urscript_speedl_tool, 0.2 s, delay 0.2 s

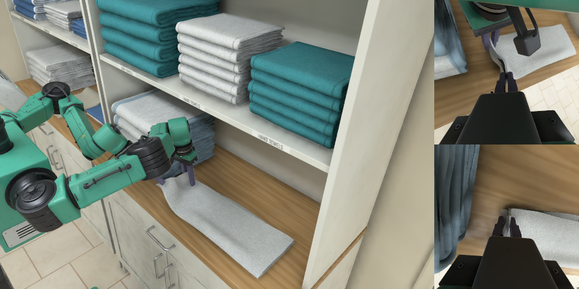R -97 789 958, 12 99 0, 81 -9 -58, 13. L -187 721 880, 63 78 2, 44 -33 -84, 5. Camera 810, 0 55 84, 100 0 0

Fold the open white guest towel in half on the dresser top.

speedl(in_tool([0.003, -0.014, -0.006, -0.04, -0.02, 0.00]), a=5) # right
rq_move(241) # right
speedl(in_tool([0.000, 0.000, 0.000, 0.00, 0.00, 0.00]), a=5) # left
rq_move(235) # left
